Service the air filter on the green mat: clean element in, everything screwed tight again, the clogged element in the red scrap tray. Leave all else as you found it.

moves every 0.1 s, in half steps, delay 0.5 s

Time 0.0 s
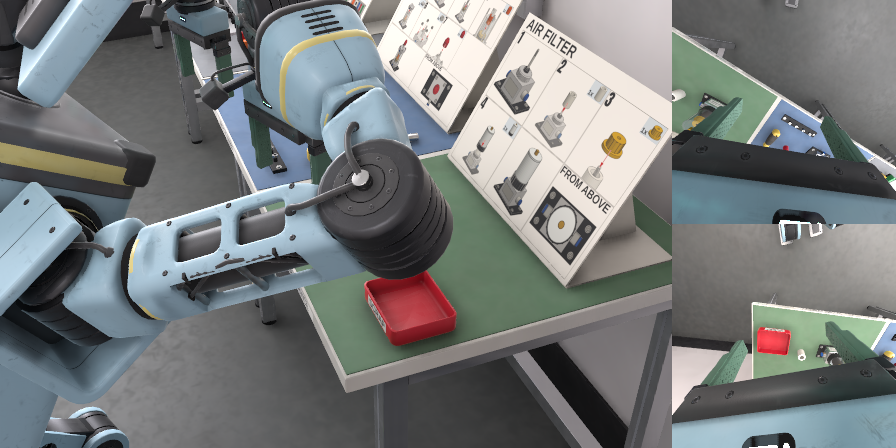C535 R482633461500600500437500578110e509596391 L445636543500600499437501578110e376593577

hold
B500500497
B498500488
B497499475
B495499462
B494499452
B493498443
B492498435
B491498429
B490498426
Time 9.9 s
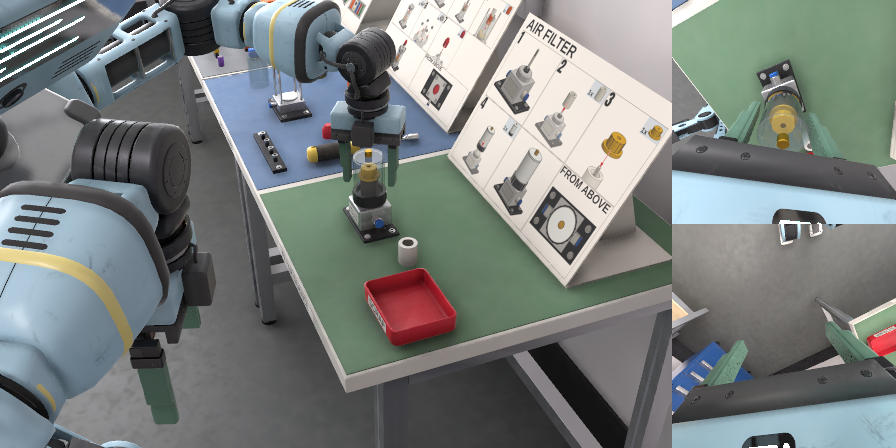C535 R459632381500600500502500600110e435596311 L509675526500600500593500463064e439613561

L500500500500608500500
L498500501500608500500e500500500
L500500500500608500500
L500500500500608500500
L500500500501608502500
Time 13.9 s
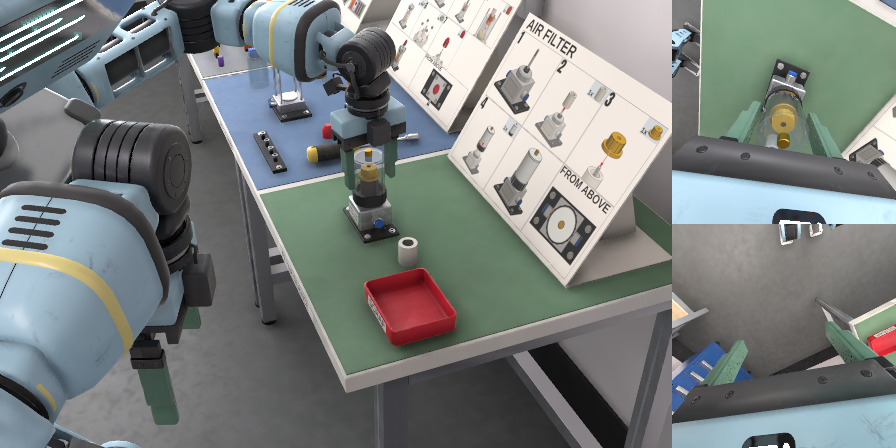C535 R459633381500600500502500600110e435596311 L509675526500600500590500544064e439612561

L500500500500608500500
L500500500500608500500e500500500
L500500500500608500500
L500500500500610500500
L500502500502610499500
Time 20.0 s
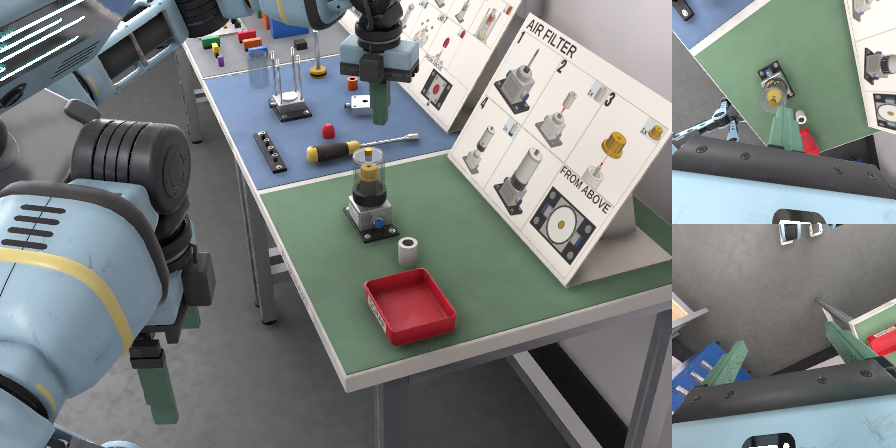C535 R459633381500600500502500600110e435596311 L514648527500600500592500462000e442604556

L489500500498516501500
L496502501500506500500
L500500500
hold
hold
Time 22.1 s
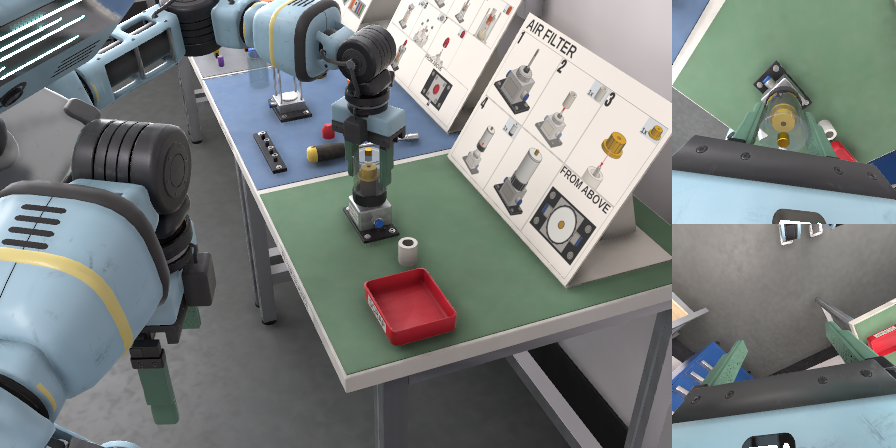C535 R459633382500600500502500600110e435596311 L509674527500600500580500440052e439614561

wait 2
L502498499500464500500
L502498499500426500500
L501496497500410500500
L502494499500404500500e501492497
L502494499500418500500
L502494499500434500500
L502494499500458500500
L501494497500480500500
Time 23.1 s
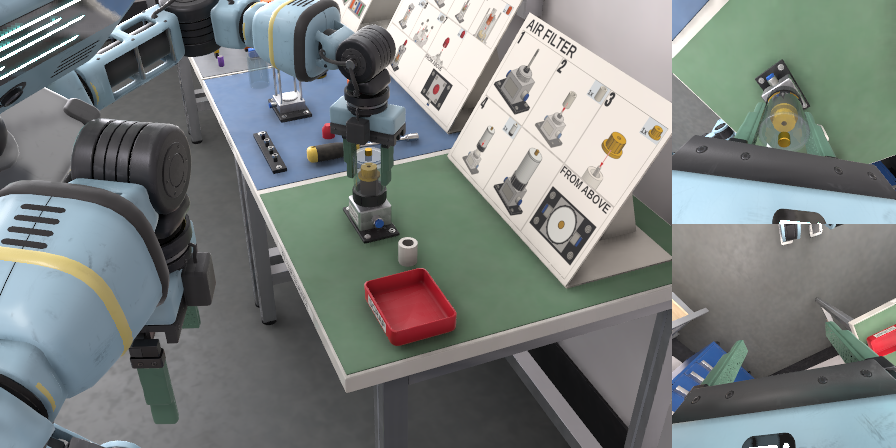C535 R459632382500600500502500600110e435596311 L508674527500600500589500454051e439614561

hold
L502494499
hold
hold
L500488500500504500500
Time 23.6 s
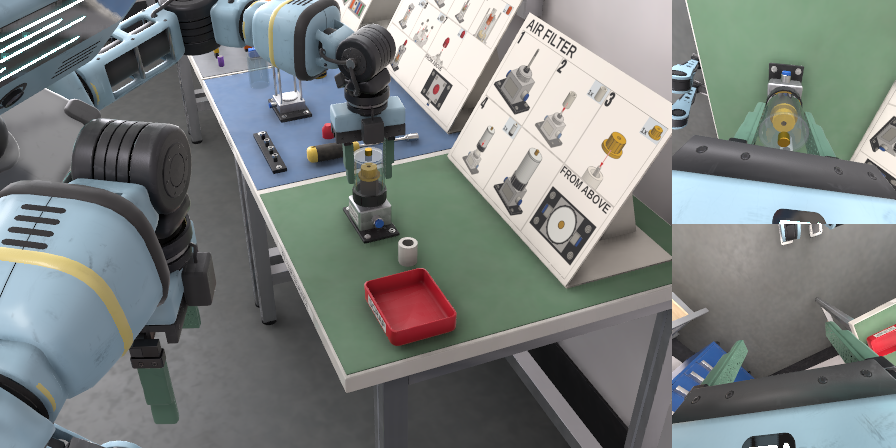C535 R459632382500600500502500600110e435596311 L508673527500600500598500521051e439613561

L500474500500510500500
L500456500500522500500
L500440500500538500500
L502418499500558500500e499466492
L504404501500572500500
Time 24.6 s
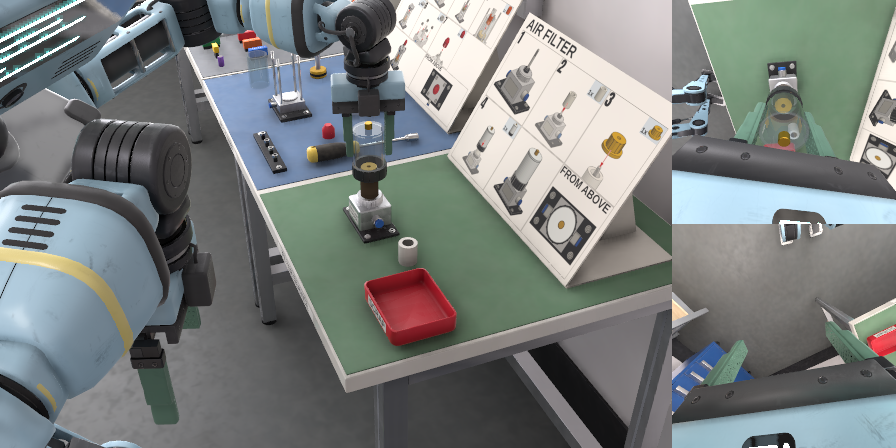C535 R459633382500600500502500600110e435596311 L509659527500600500600500495051e439608560

L572584510502582499500
L567590509502582499500e548538451
L558590508501582497500e542538453
L543586508499568498500
L527580505499550498500
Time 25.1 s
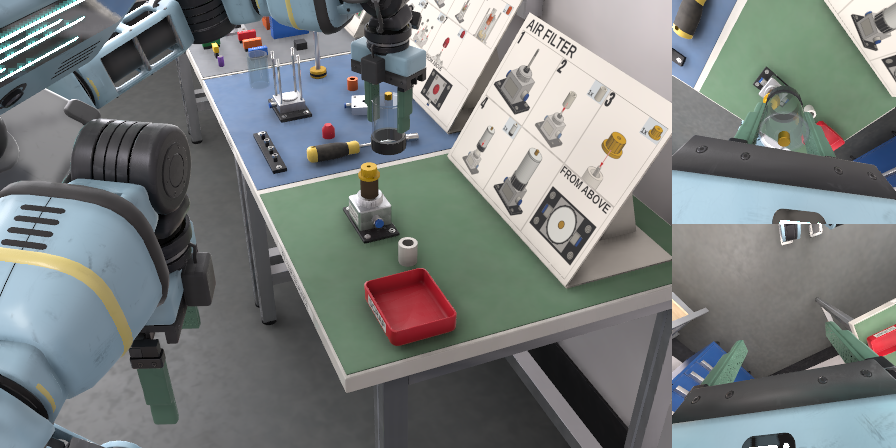C535 R459632381500600500502500600110e435596311 L519651528499600500566500425051e446607553

L514564503501534497500
L504542501502522499500
L500528500500512500500
L500520500
L501510502
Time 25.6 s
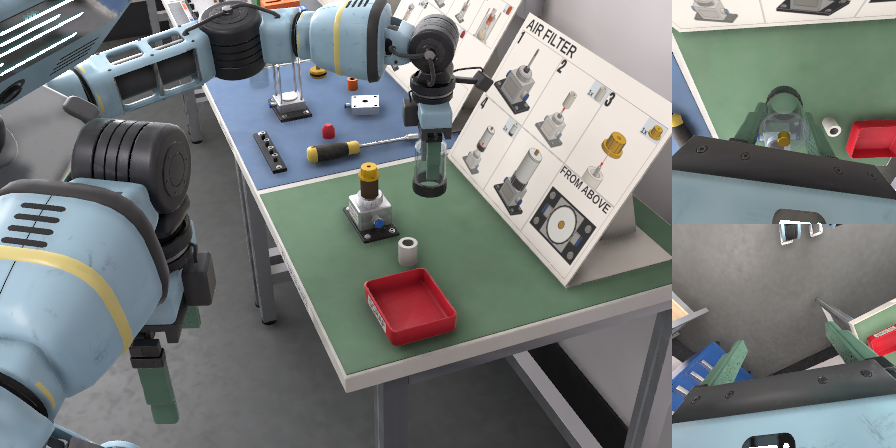C535 R459632381500600500502500600110e435596311 L535675530499600500498500400051e458617540

hold
hold
L500502500502502499521
L500500500502504499500
L500492500500506500500
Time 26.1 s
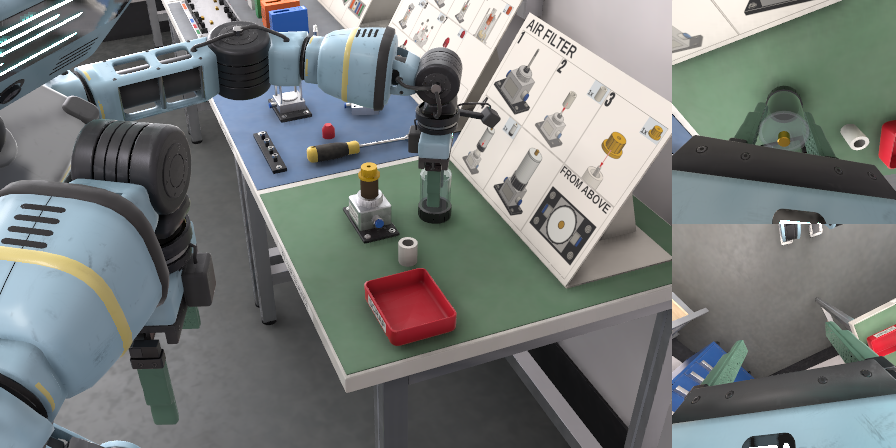C535 R459633381500600500502500600110e435596311 L536686530500600500479500402051e460623538

L500480500500512500500
L500470500500530500500
L500464500500550500500
L500454500500570500500
L499442498501588502500
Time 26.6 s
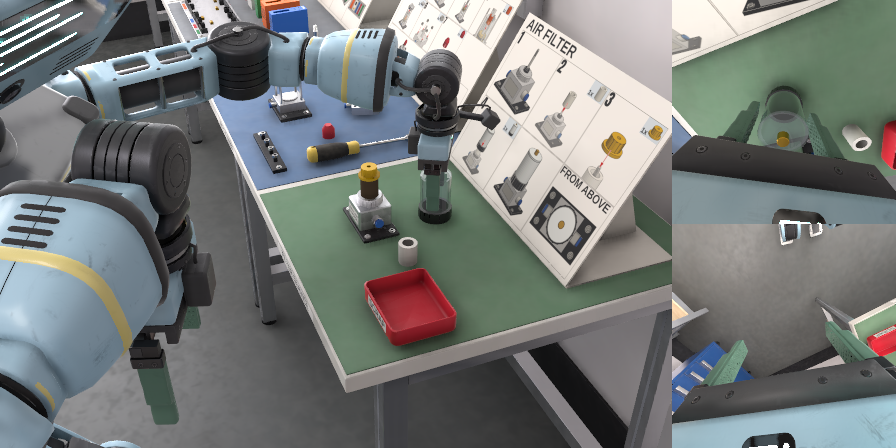C535 R459633381500600500502500600110e435596311 L536687530500600500477500403072e460623538

L495438498501598502500
L489442498501602502476
L474456499500602500500
L460470495500602500500
L445484495501602502500
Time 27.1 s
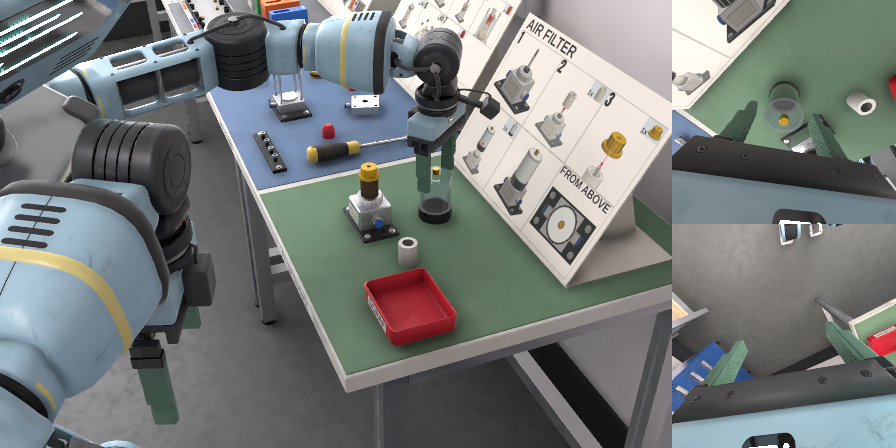C535 R459633381500600500502500600110e435596311 L536676530500600500437500422072e459620539

L437488491501602502500e455490553
L435490490499602503500
L435492490499602503500
L444494493501598502500
L457500494501590502500
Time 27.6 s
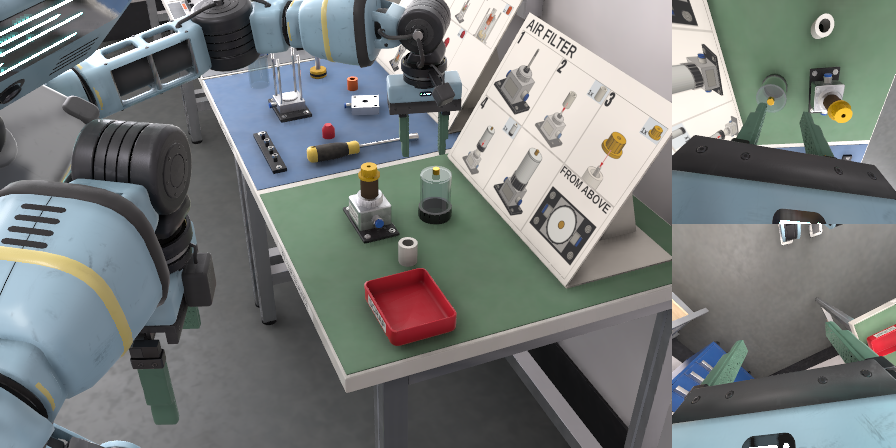C535 R459633381500600500502500600110e435596311 L531665529501600500400501498048e455614545

L468514495499580503500
L475526496499572503500e484506514
L487528498501558502500
L496526499500542500500
L498524501500524500500
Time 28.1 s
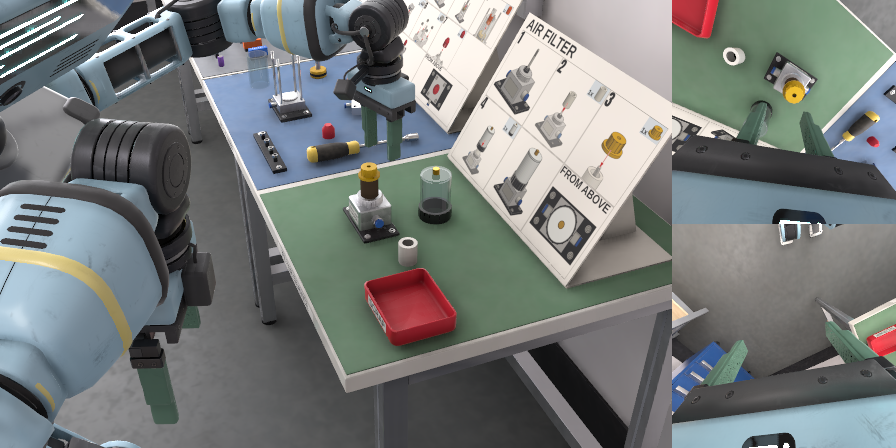C535 R459632382500600500502500600110e435596311 L513661527501600500448500585048e443613558

L500518500500508500460
L500510500500500500460
L500502500500496500460
L500500500500496500468
hold
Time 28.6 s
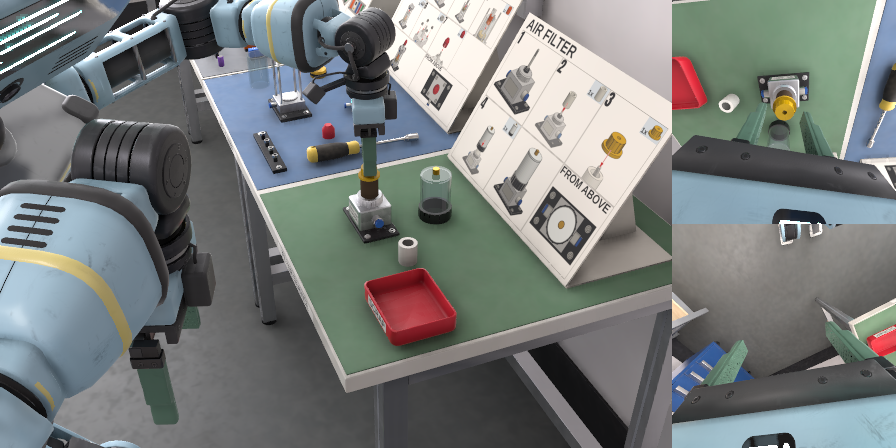C535 R459633381500600500502500600110e435596311 L509668527500600500500500600048e439616562

hold
hold
hold
L500500500500452500500
L500500500500404500500
L500500500500388500500e502496499
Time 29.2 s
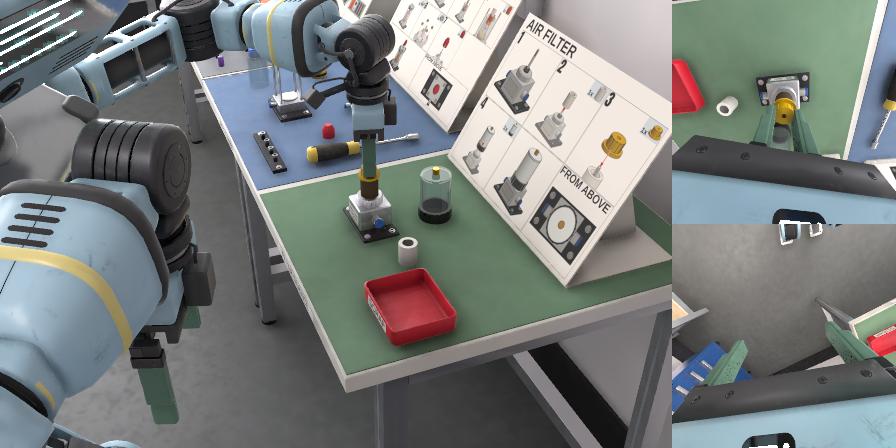C535 R459632382500600500502500600110e435596311 L509670527500600500500500600023e439617562

L499500498499388498500
L501500497499388498500
L501500497497388499500e500496500
L501500497497386499500
L501500497499386498500
L502500499499388498500
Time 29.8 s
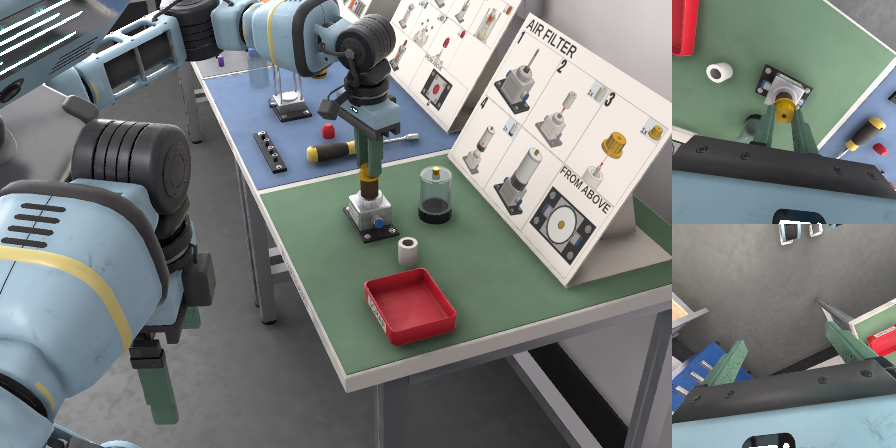C535 R459633381500600500502500600110e435596311 L509670527500600500438500579023e439617562

Re498500501 L502500499499388498500e500494500
L502500499499386498500
L502500499499388498500
L502500499501388497500
L502500499501386497500e499492498
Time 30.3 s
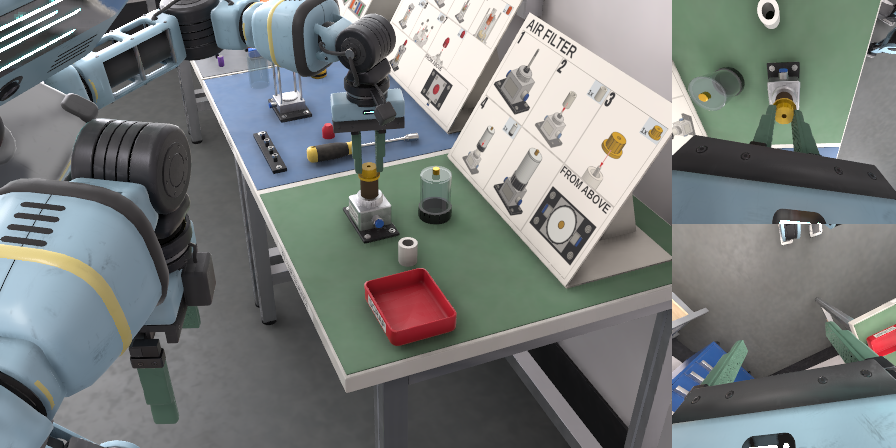C535 R459632382500600500502500600110e435595311 L508669527500600500401500484023e439616562

L502500499501386497500
L502500499499388498500
L502500499500388500500
L502500499500386500500e501494497
L502500499499386498500
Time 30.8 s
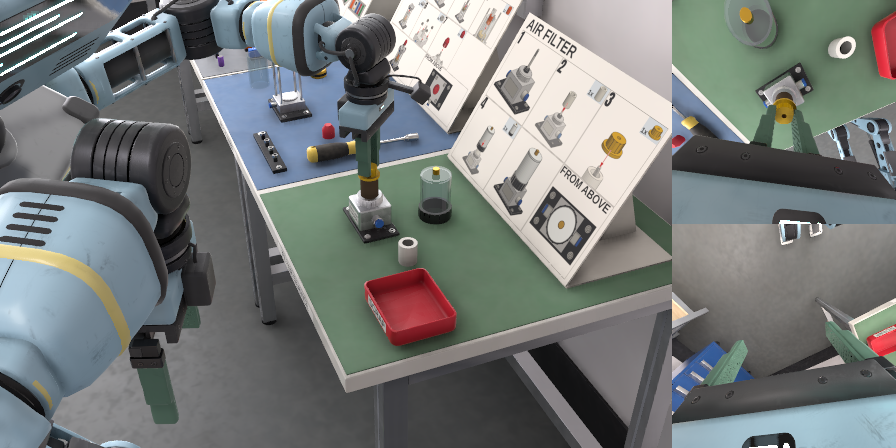C535 R459632382500600500502500600110e435595311 L508669527500600500467500406023e439616562

L502500499499388498500
L502498499500388500500
L502498499500386500500e501492497
L502498499499388498500
L502500499499406498500
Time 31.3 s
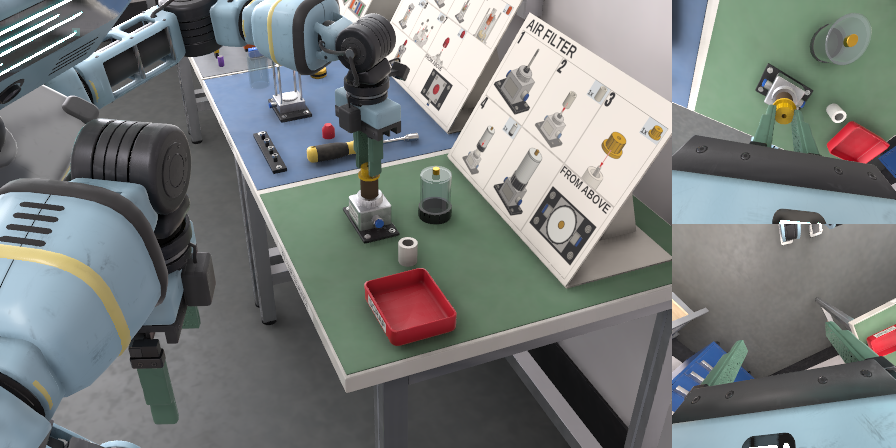C535 R459632381500600500502500600110e435595311 L508669527499600500567500426023e439614561

L502500499500428500515
L500500500500460500500
L500500500500494500500
L501500502500542500500
L500500500500588500500e498500501
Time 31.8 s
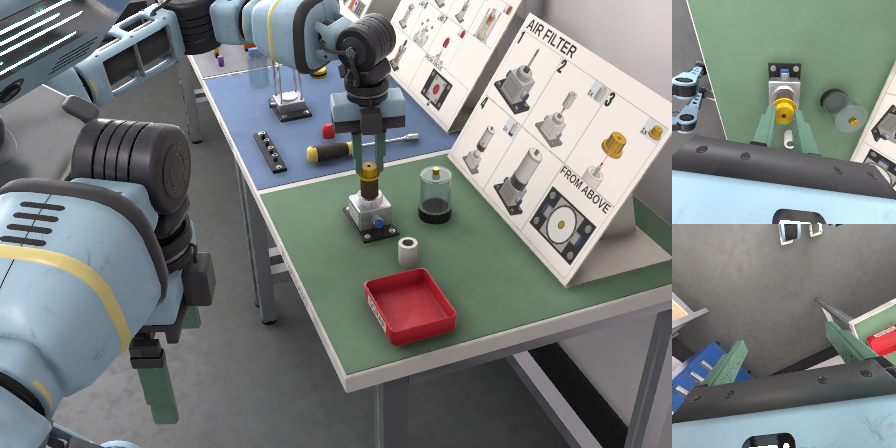C535 R459632381500600500502500600110e435595311 L509669527500600500598501520023e439613561

L500500500500610500500
L500498500500612500500
L500500500500612500500e498500501
L500500500500612500500
L500500500500614500500
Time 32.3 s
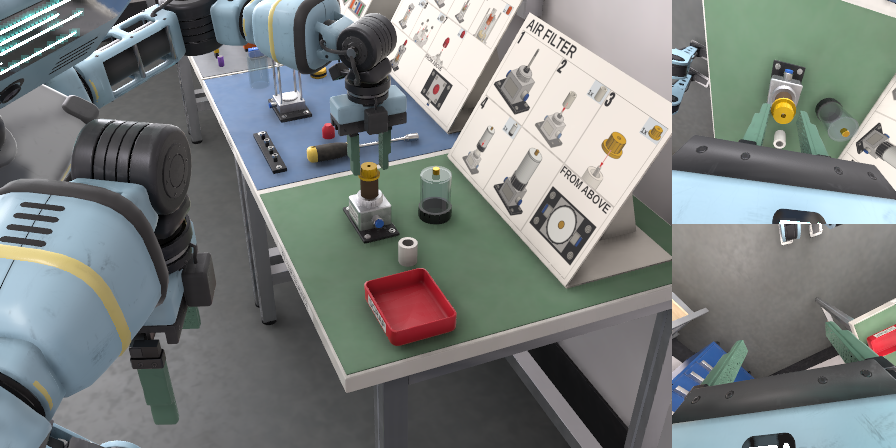C535 R459633381500600500502500600110e435595311 L509669527499600500597501522038e440614561

L500500500500614500500
L500502500500612500500e498500501
L500500500500612500500
L500500500500614500500
L500502500500614500500
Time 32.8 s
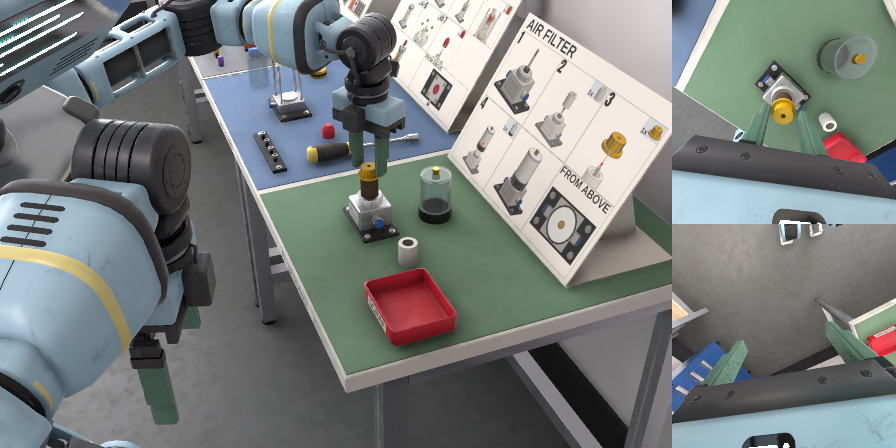C535 R459633381500600500502500600110e435595311 L509669526500600500567500426038e439614561

L500500500500612500500e497498499
L500498500500612500500
L500498500500612500500
L501502502500612500500
L500500500500614500500
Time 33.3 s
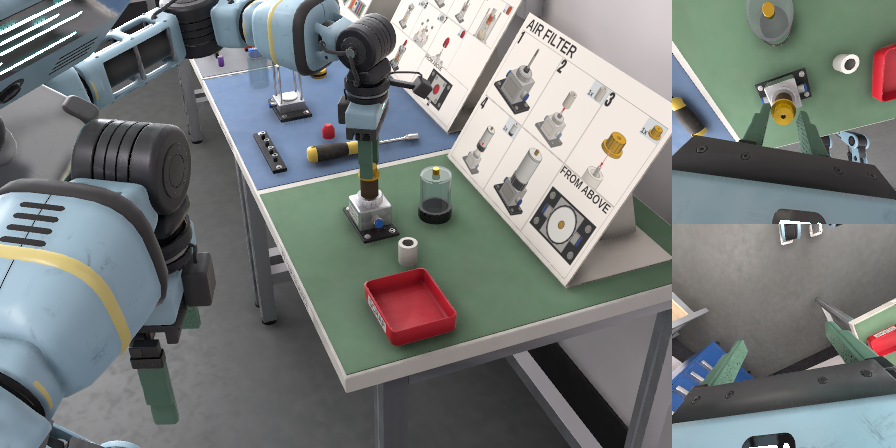C535 R459633381500600500502500600110e435595311 L509669527500600500467500406038e440615561

L500500500501614502500e501498502
L500500500500612500500
L500500500500612500500
L498502501501610502500
L500500500500592500500e499496503
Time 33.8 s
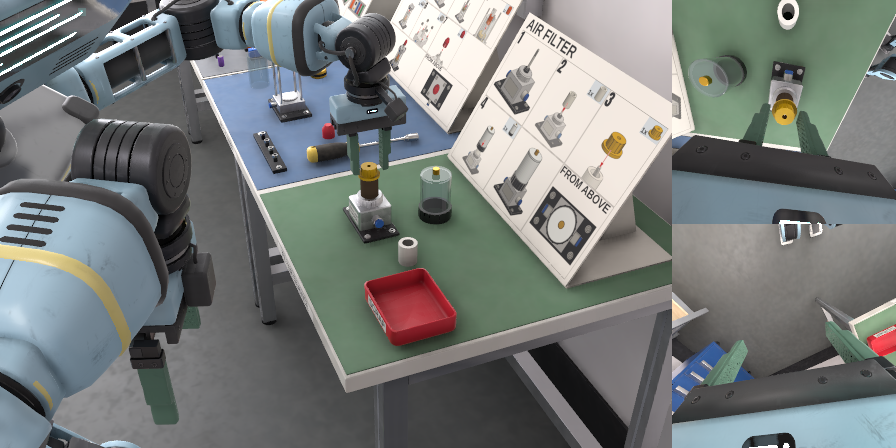C535 R459633381500600500502500600110e435595311 L509669527500600500404500473038e439616562

L500500500500566500462
L500498500500534500500
L500500500500504500500
L502500499500456500500
L502500499500412500500
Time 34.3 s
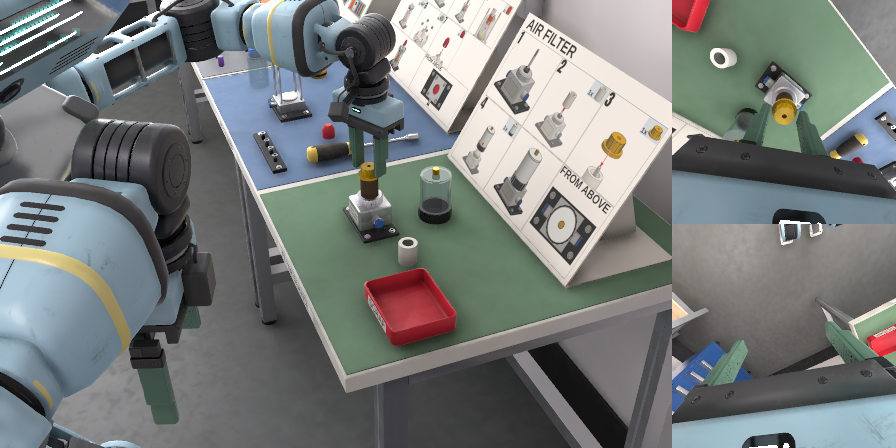C535 R459633382500600500502500600110e435595311 L509669527500600500436500577038e439617562

L502500499500390500500
L502500499500386500500e501496502
L502500499499386498500
L502500499501386497500
L502500499500388500500e501496502
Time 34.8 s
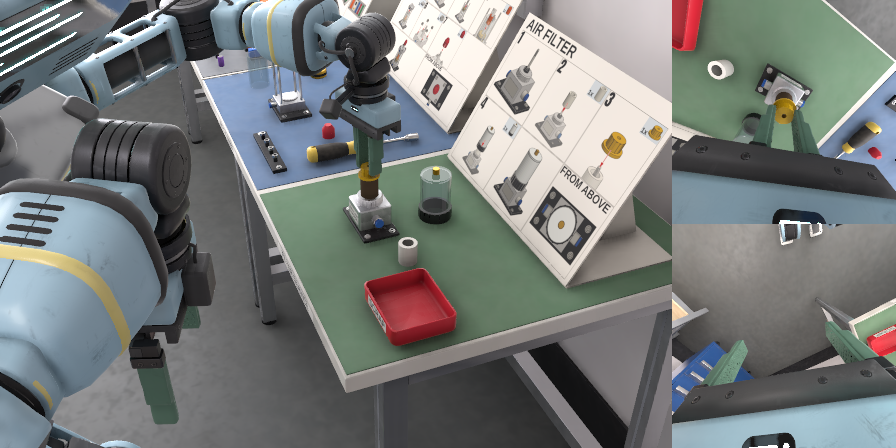C535 R459632381500600500502500600110e435595311 L509669527500600500435500576024e439616562

L502500499499388498500
L502500499499386498500
Re500502500 L502500499500386500500e500494500
L500500500500388500500
L500500500502388499500
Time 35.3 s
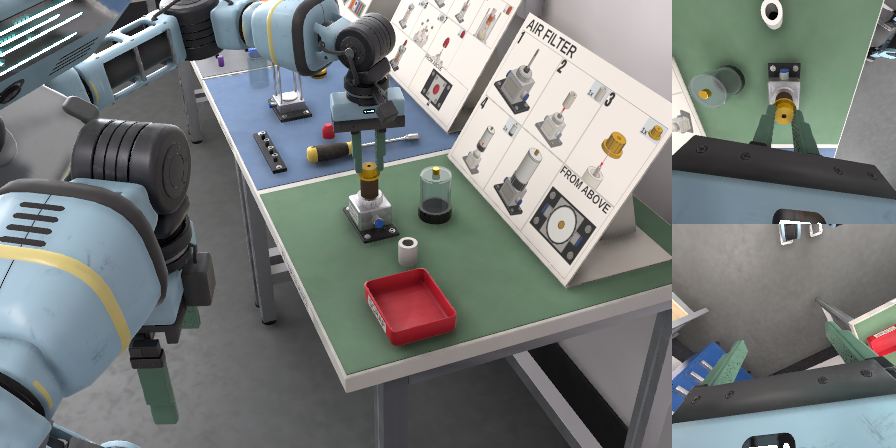C535 R459632381500600500502500600110e435595311 L509669527500600500402500480023e439616562

L500500500502388499500
Re500500500 L500500500499388498500e500492500
L500500500499386498500
L500500500500386500500
L500500500500388500500
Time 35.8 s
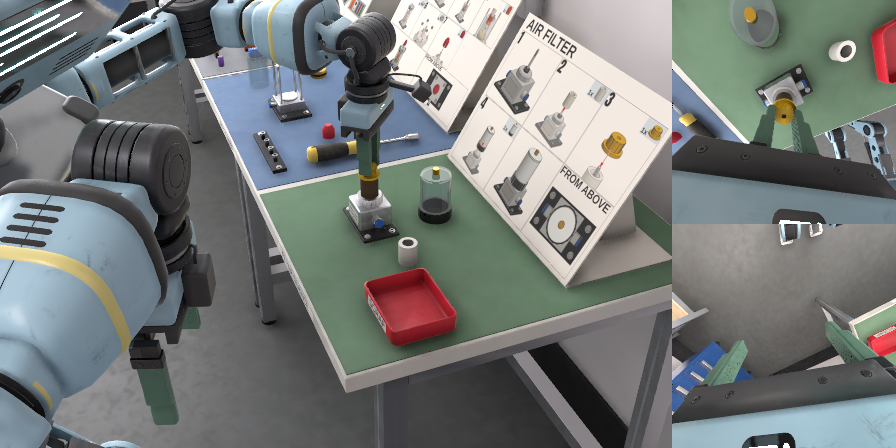C535 R459633381500600500502500600110e435595311 L509669527500600500470500405023e439615561

L502500499500388500500e499492498
L502500499500386500500
L502500499499386498500
L502500499499390498500
L502500499500410500500
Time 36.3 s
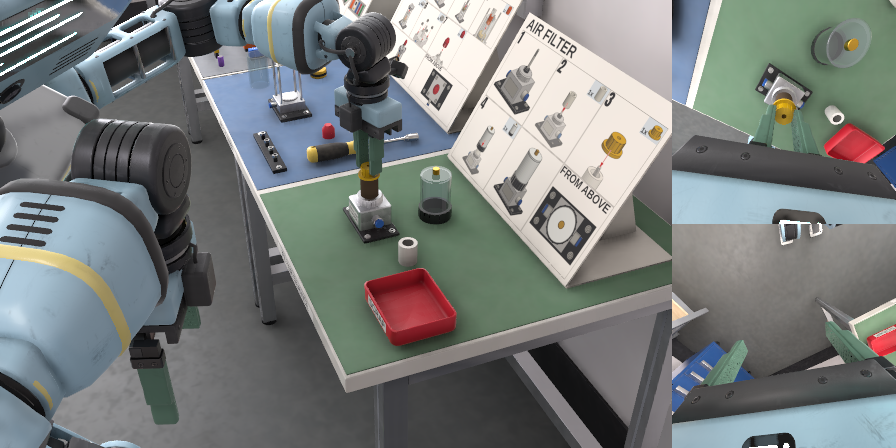C535 R459632381500600500502500600110e435595311 L509669527500600500569500428023e439614561

L502500499500434500500
L502500499499464498500
L502500499499486498500
hold
hold
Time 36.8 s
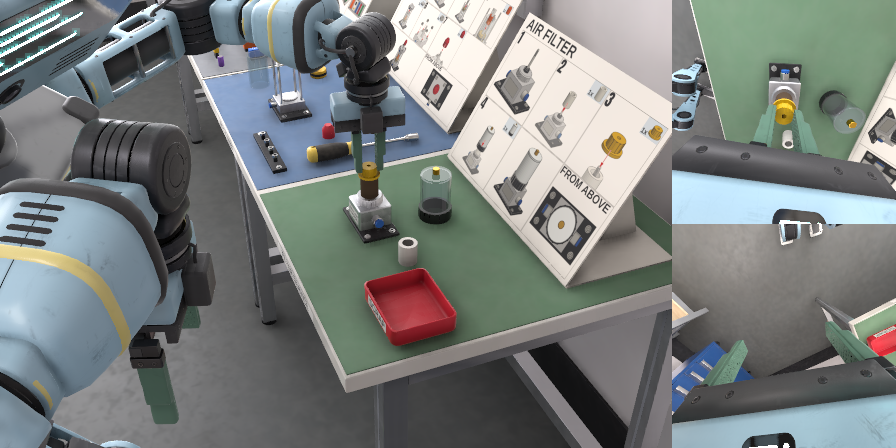C535 R459632382500600500502500600110e435595311 L508669527500600500599501515023e439613561

L502500499500504500515
L502500499500514500500
L502500499500552500500e499492498
L500500500500590500500
L500500500500610500500
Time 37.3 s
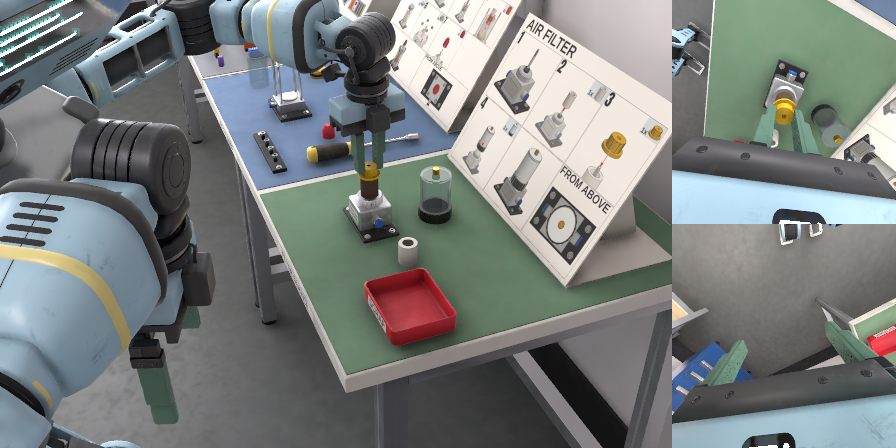C535 R459632382500600500502500600110e435595311 L508669527500600500589501546023e439614561

L500500500500614500500
L500500500500612500500
L500500500500612500500e502500499
L500500500500612500500
L500500500500612500500
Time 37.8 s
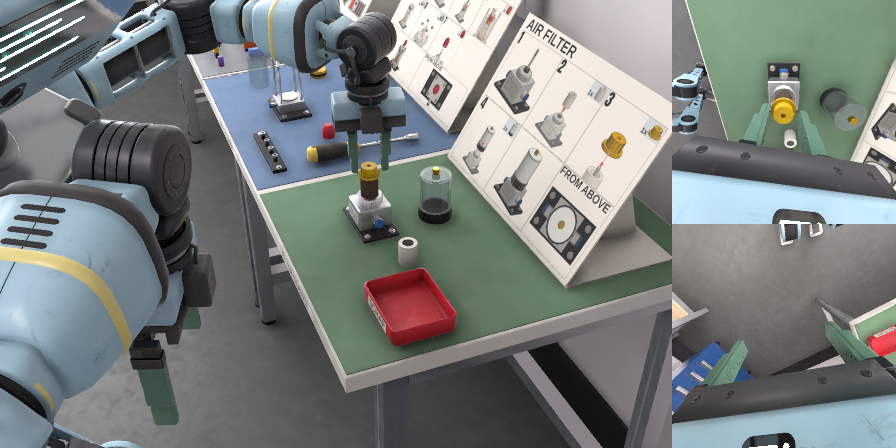C535 R459633381500600500502500600110e435596311 L509669527499600500599501510038e439613561

L498502501500614500500
L500500500500614500500e498500501
L500500500500612500500
L502500499500612500500
L500502500500614500500
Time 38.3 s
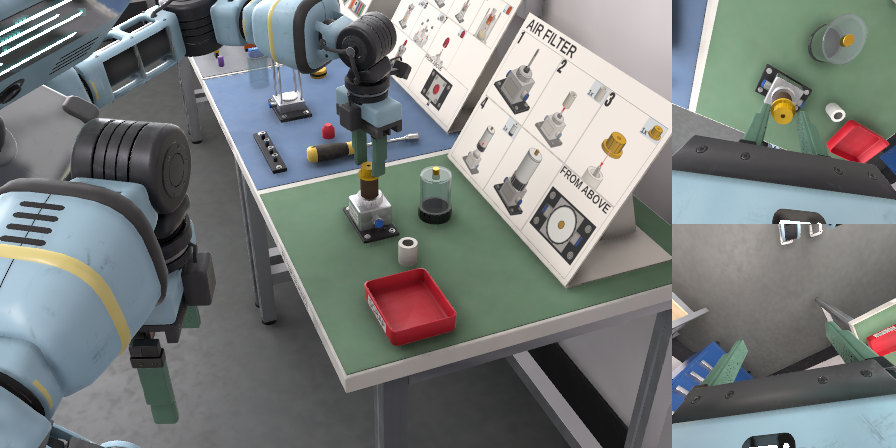C535 R459633382500600500501500600110e435595311 L509669527500600500548500412038e440614561

Re501500502 L500500500500614500500e498498501
L500500500500612500500
L500498500500612500500
L500500500500612500500
L500500500501612502500e501500502
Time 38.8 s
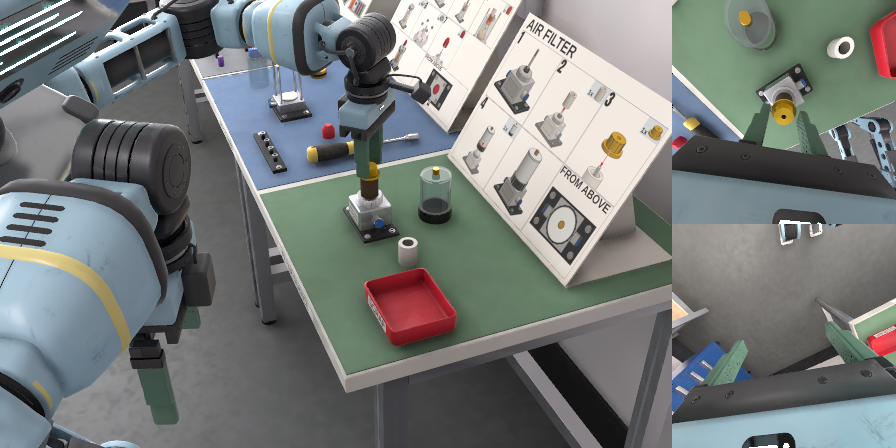C535 R459633381500600500502500600110e435595311 L509669527500600500446500416038e440615561

L500500500501614502500
L500500500500614500500
L500502500500608500500e499500503
L500500500500588500500
L500498500500562500462
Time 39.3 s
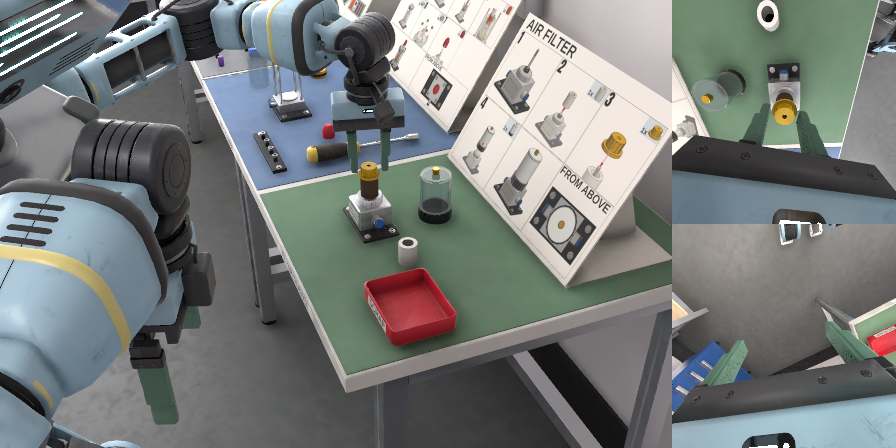C535 R459632381500600500502500600110e435595311 L509669527500600500400500507038e439616562

L500500500500532500500
L500500500500500500500
L500500500500452500500
L502500499500408500500
L502500499500390500500e502494499
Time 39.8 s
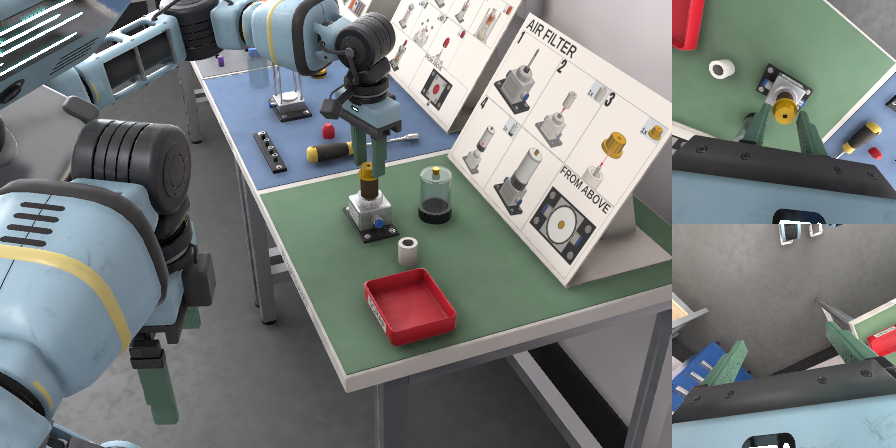C535 R459633381500600500502500600110e435595311 L509669526500600500447500585038e439616562

L502500499500388500500
L502500499500386500500
L502500499500386500500
Re501500502 L502500499499388498500e500492500
L502500499499388498500
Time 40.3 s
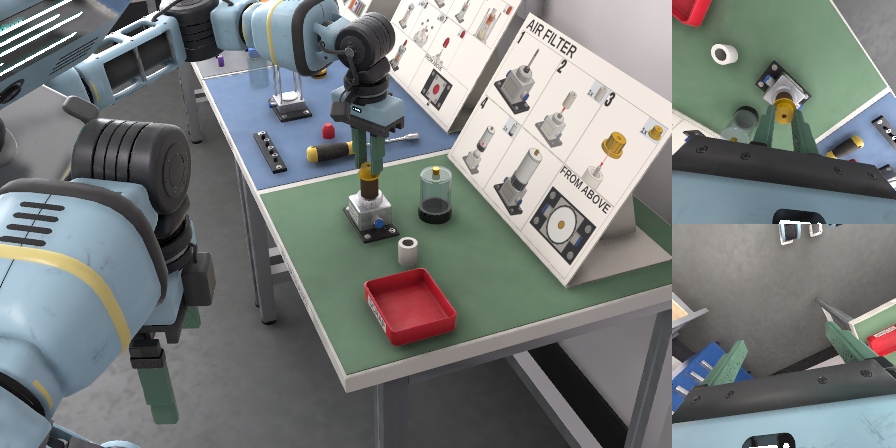C535 R459632382500600500502500600110e435595311 L509669527500600500419500559023e439617562

L502500499501386497500
L502500499501386497500
L502500499499388498500e499494498
L502500499499388498500
L502500499502388499500
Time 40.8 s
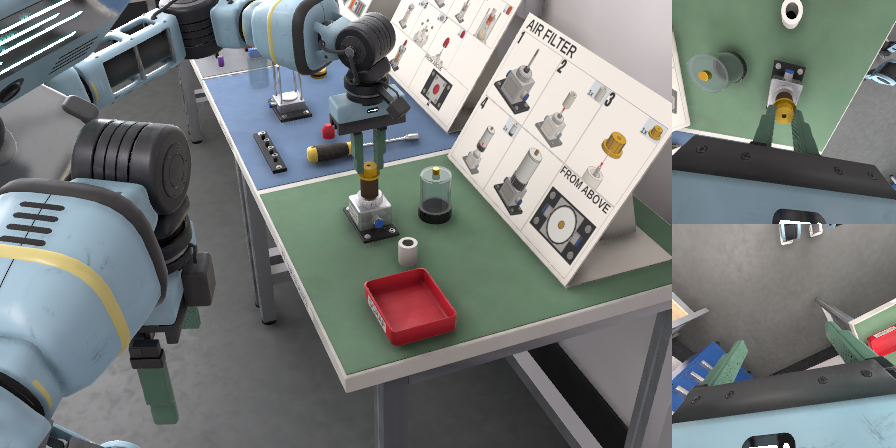C535 R459633381500600500502500600110e435595311 L508669527500600500409500458023e439616562

L502500499500386500500
L502500499499386498500e498496501
L502500499501388497500
L502500499500388500500
L502500499500386500500e499494498
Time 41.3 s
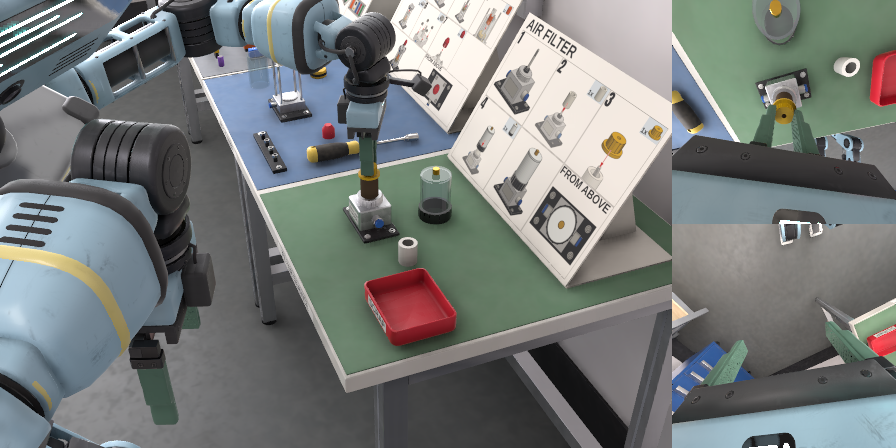C535 R459632381500600500502500600110e435595311 L508669527500600500493500400023e439615562

L502500499499386498500
L502500499499388498500
L502500499500392500500
L502500499500412500500
L502500499501436497515e496494501
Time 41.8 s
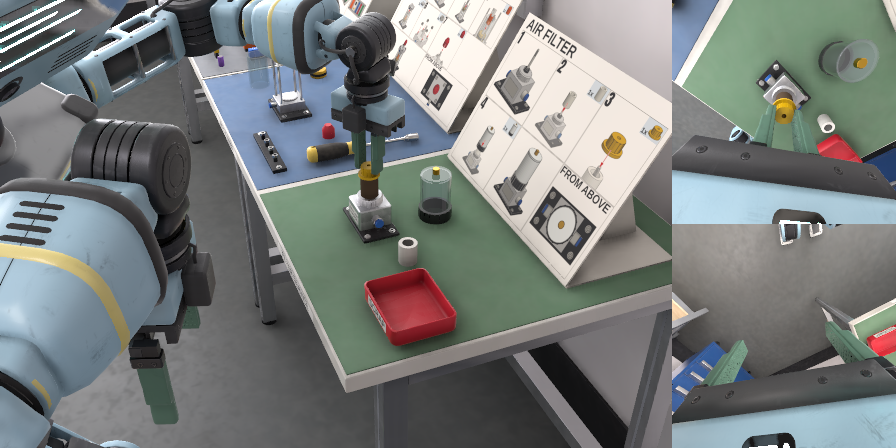C535 R459633382500600500502500600110e435595311 L508669527499600500584500446023e439614561

L502500499501468497500
L502500499500500500500
L500500500500548500500
L498500501500592500500
L498500501501610502500
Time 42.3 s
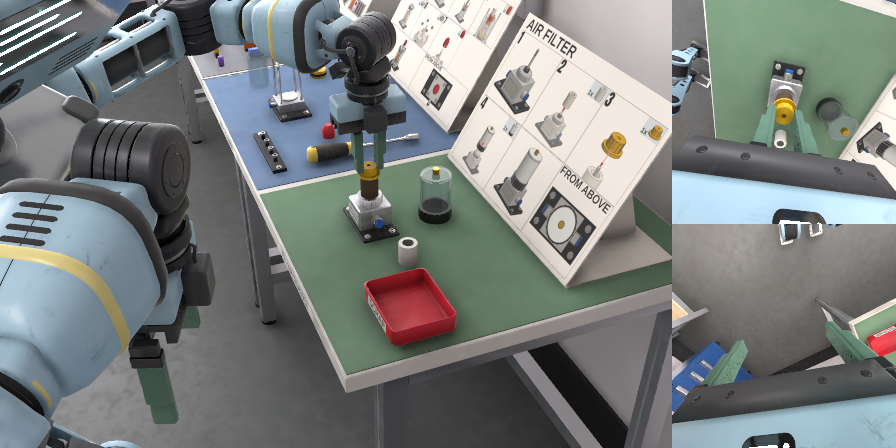C535 R459632381500600500502500600110e435595311 L509669527499600500593501536023e439614561

L500500500501612502500e501496497
L500500500500612500500
L500498500500614500500
L500500500500614500500
L500502500500612500500
